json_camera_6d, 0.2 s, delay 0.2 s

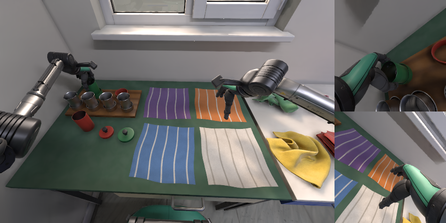R 218 -27 511, 1 66 75, 4 -75 66, 96, tips 15 -12 123, 21 106 124, 4 106 125, -13 107 122, -28 104 102. L -427 -146 711, -14 67 73, 10 74 -66, 59, tips 15 -11 124, 24 -87 126, 6 -84 125, -10 -43 55, -22 -42 51. Base. Camera 1310, 0 -66 -75
{"right": {"position": [0.218, -0.027, 0.511], "rotation": [-0.999, -0.024, 0.028, 0.037, -0.752, 0.659], "gripper": 0.096, "thumb": [0.015, -0.012, 0.123], "index": [0.021, 0.106, 0.124], "middle": [0.004, 0.106, 0.125], "ring": [-0.013, 0.107, 0.122], "little": [-0.028, 0.104, 0.102]}, "left": {"position": [-0.427, -0.146, 0.711], "rotation": [0.985, 0.018, 0.170, 0.100, 0.742, -0.662], "gripper": 0.059, "thumb": [0.015, -0.011, 0.124], "index": [0.024, -0.087, 0.126], "middle": [0.006, -0.084, 0.125], "ring": [-0.010, -0.043, 0.055], "little": [-0.022, -0.042, 0.051]}, "base": [0.000, 0.000, 0.000]}

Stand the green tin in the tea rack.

{"right": {"position": [0.218, -0.026, 0.511], "rotation": [-0.999, -0.024, 0.028, 0.037, -0.752, 0.658], "gripper": 0.096, "thumb": [0.015, -0.012, 0.123], "index": [0.021, 0.106, 0.124], "middle": [0.004, 0.106, 0.125], "ring": [-0.013, 0.107, 0.122], "little": [-0.028, 0.104, 0.102]}, "left": {"position": [-0.427, -0.140, 0.718], "rotation": [0.985, 0.018, 0.170, 0.101, 0.743, -0.662], "gripper": 0.044, "thumb": [0.017, -0.040, 0.119], "index": [0.023, -0.072, 0.125], "middle": [0.006, -0.069, 0.122], "ring": [-0.010, -0.044, 0.055], "little": [-0.021, -0.041, 0.052]}, "base": [0.000, 0.000, 0.000]}
